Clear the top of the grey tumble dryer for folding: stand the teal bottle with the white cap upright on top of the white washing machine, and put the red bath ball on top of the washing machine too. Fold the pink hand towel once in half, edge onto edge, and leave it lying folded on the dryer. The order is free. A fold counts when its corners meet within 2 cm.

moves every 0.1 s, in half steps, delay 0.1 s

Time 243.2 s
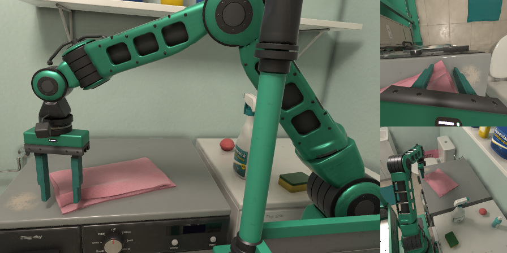C516 R427596401500600500400500501064e519485381

R501486498
R499490497
R499496497500500500505
hold
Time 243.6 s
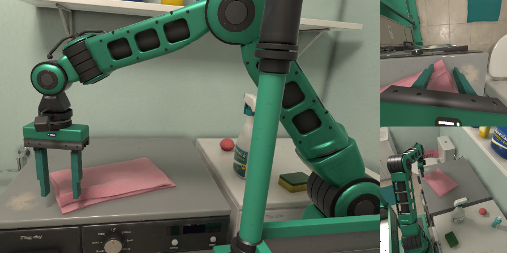C516 R427593401500600500400500501064e520484381

hold
hold
hold
R501502498500500500497
hold
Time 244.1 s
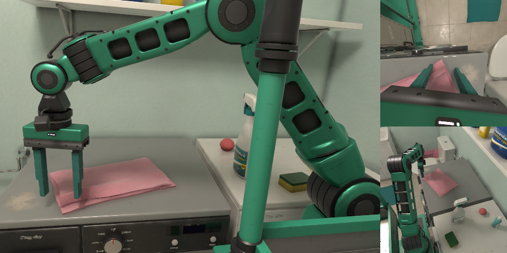C516 R427593401500600500400500501069e520484381

R501500498
hold
hold
R501502498500502500500
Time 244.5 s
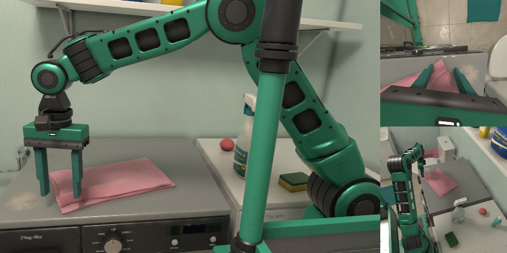C516 R427593401500600500400500501066e520484381

R501502498500506500500
R503502499500512500503
R502502501500516500496
R502502501500522500500
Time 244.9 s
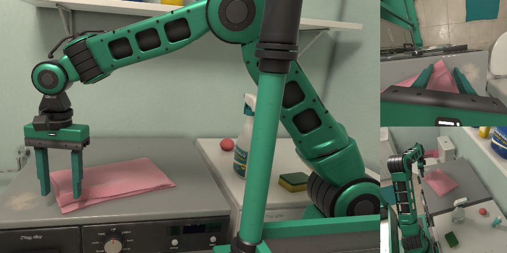C516 R428593401500600500400500507066e521484382

R502502501500526500493
R502502504502532501500
R502504504502534501500
R503502502500534500500
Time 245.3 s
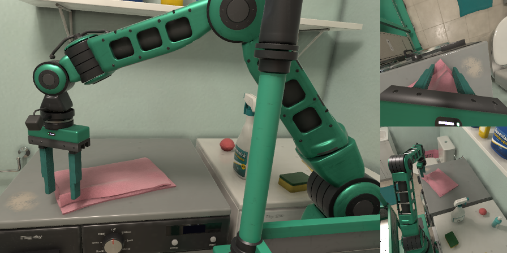C516 R428594402500600500404500527059e521483383

R503502502500532500495
R502502504500534500500
R502504501500532500500
R502502504500530500500
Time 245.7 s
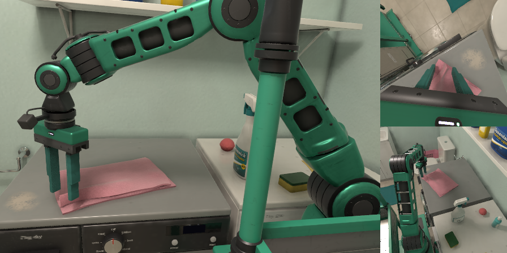C516 R428594403500600500413500550054e522483385

R502502501500528500497
R501502503500526500500
R502502501500520500500
R501502498500514500500
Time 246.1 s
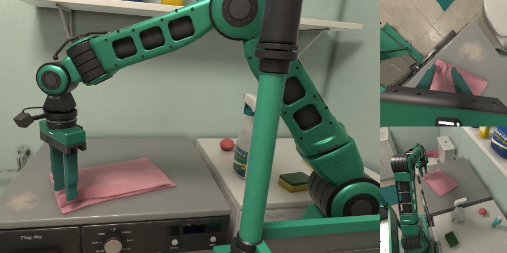C516 R429594404500600500425500566051e522482386

R501502498500508500500
R500502500501504498500
hold
hold
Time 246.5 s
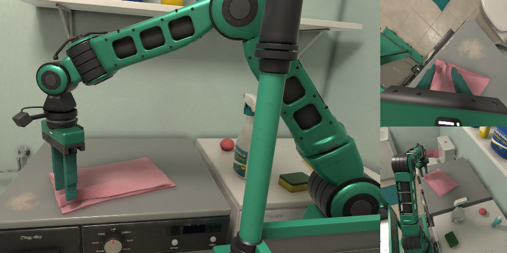C516 R429594404500600500429500570051e522482387

hold
R501506498500500500503
R498512499500500500496
R497518501
R497520501502500501495
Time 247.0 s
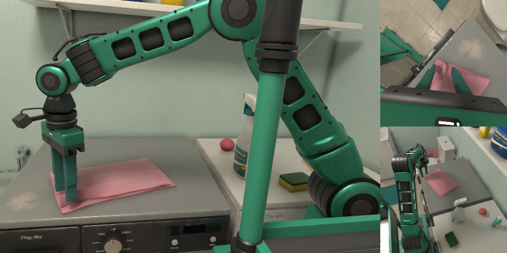C516 R428595404500600500429500570051e521483387

R499520502
R497514501
R500508500
R501504498
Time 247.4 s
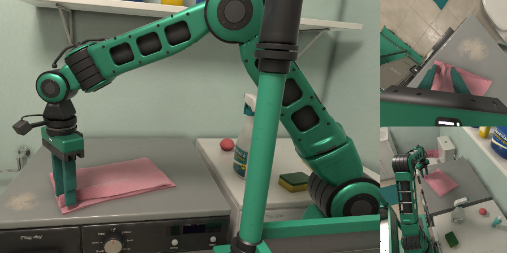C516 R428599405500600501429500570046e520484387

hold
R499502497500500500490
hold
hold
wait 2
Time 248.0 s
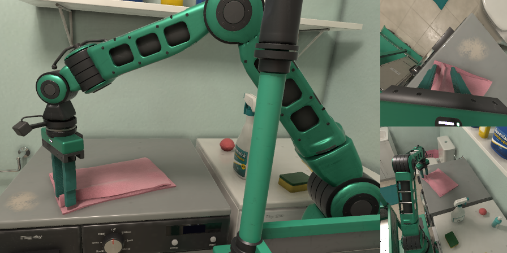C516 R428599405500600500429500570036e520484387

hold
R501500498500500500490
hold
R501502498500500500491
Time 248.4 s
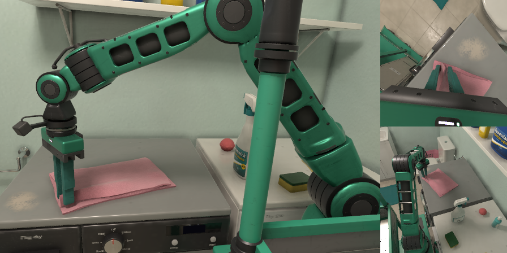C516 R428599405500600500429500570026e520484387

hold
R501502498500500500491
hold
R499500497500500500495
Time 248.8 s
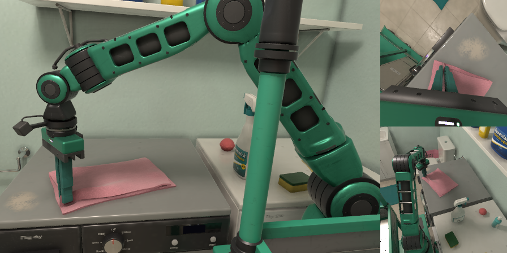C516 R428599405500600500429500570007e520484387

hold
hold
R501502498
hold
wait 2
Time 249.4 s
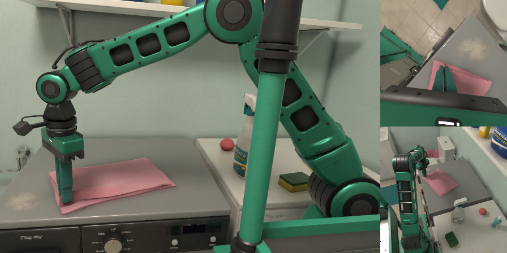C516 R428599405500600500429500570004e520484387

R501500498498500499500
R500500500497500498500
R500498500496500495500
R498496499492500493500
R499494497492500490500
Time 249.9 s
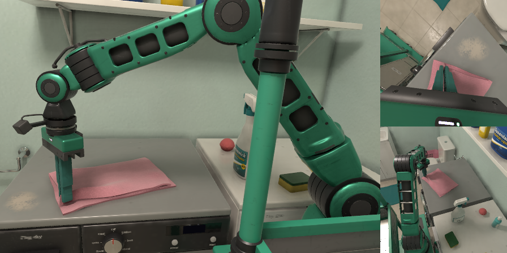C516 R428599405502600498429502570004e519485389

R499492502490500489500
R498490499487500487500
R499490502485500486500
R499490502486500485500
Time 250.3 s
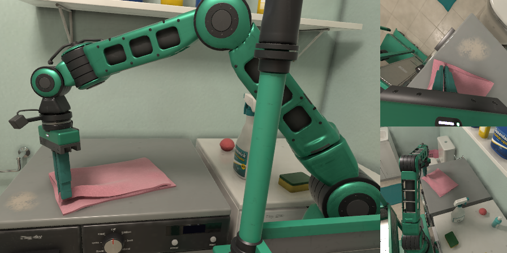C516 R427597406509599491429513570004e515489396

R499492502484500484500
R499492502483500485500
R500490504483500485500
R500490504486500485500
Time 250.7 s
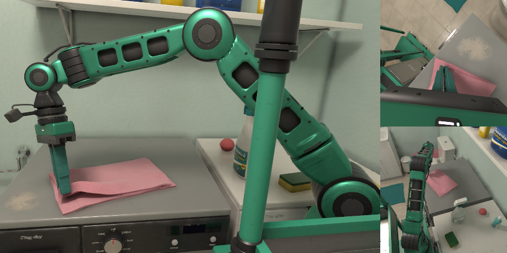C516 R427595406519596481431527567004e510496407

R500492504486500485500
R502492501487500487500
R502492504487500487500
R502492501488500488500
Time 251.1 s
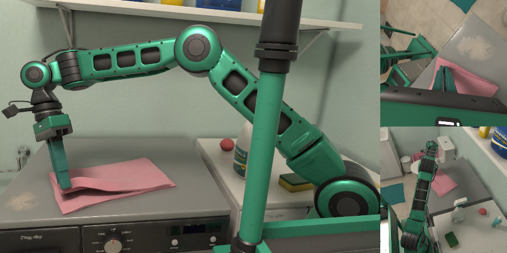C516 R427592408529592472435540564004e505505417

R500496500492500490500
R501498498494500494500
R501498498496500495500
hold
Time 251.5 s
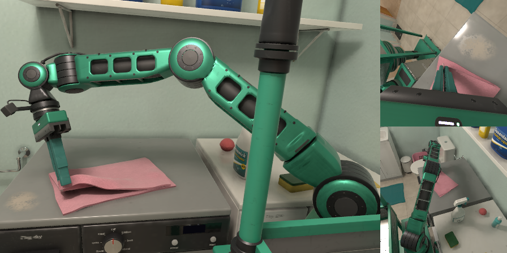C516 R427591408534588466438548561004e502511422

R499500497498500499500
hold
hold
R502502497
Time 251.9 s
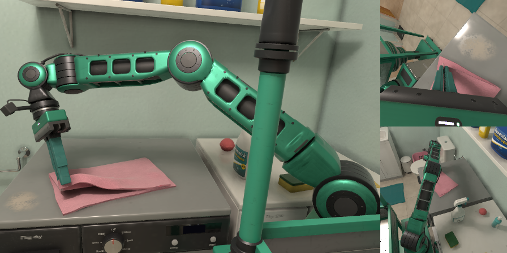C516 R427590409535587465438550561004e502513423

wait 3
R501502498500500500540
R501502498500500500540
R502500497500500500540
R502500497500500500540
R501500498500500500540
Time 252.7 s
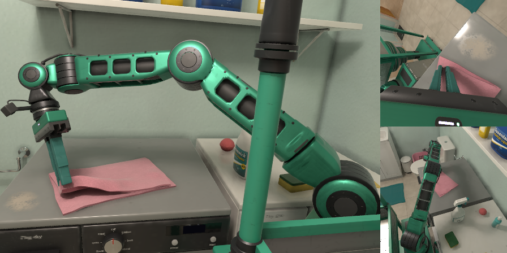C516 R427590409535587465438550561028e502512423

R501502498500500500528
hold
hold
hold
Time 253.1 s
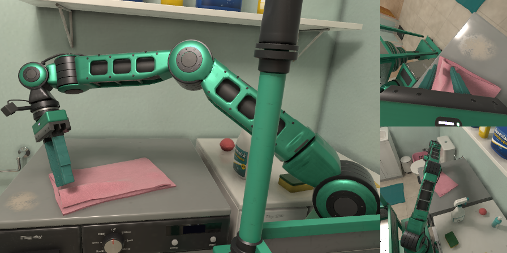C516 R427590409535587465438550561049e502512423

hold
R501498498
R501496498
R499490497
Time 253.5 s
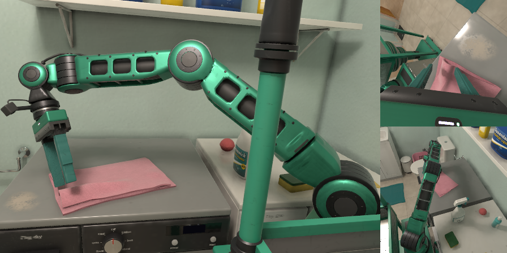C516 R427590409535587465438550561072e502512423

R499482497
R499484497
R501492498
hold
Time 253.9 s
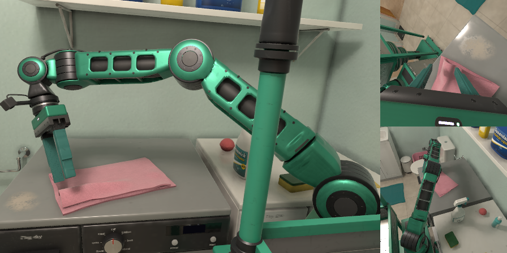C516 R426587409535587465438550561072e502512423

hold
hold
R504500493
R508498491
R515498486
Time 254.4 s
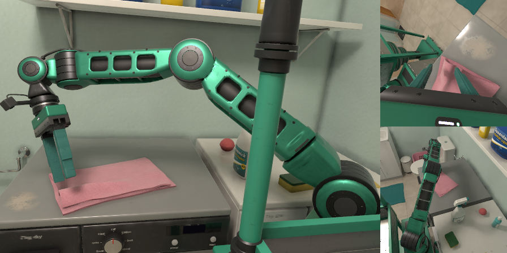C516 R427587408535587465438550561072e503512423

R519500484
R525500478
R527502474
R529506475
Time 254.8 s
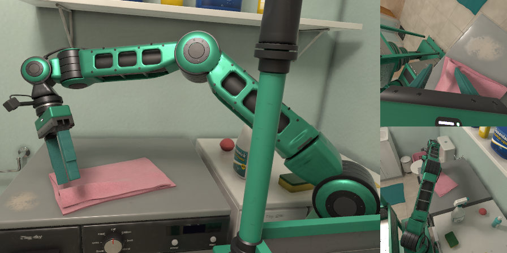C516 R431587405535587465438550561072e506507423

R525512482
R516514489
R510514492
R506514494
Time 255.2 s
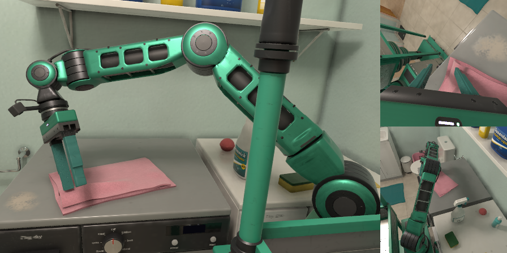C516 R436589402535587465438550561072e509502422

R504512493
R504510493
R504510493
R503510495
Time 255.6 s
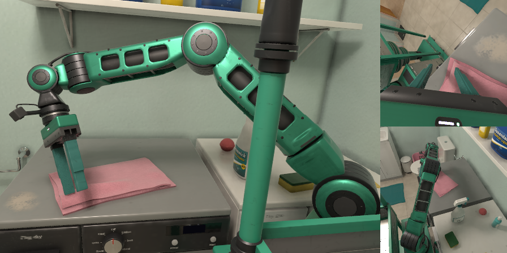C516 R436591401535587465438550561072e510502422

R501510494
R501510494
R503510495
R502508497
